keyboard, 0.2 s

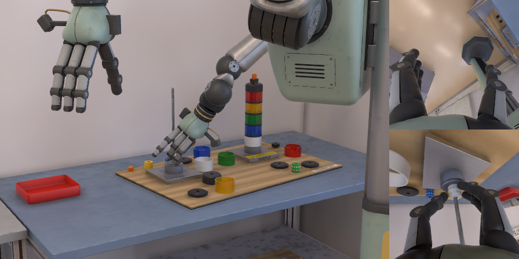R -57 532 1841, -53 83 19, -48 -10 -87, 27, tips 0 -21 145, 23 15 144, 0 24 147, -23 82 144. L -170 203 1069, 0 100 0, 40 0 92, 126, tips 0 76 145, 23 -74 147, 0 -74 147, -23 -74 147. Base. Camera 608, 0 24 97, 100 0 0

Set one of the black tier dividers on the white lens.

R> d17 r11 s14 z19 thumb 0 -7 0 index 0 10 2 middle 0 6 0 ring 0 9 -6
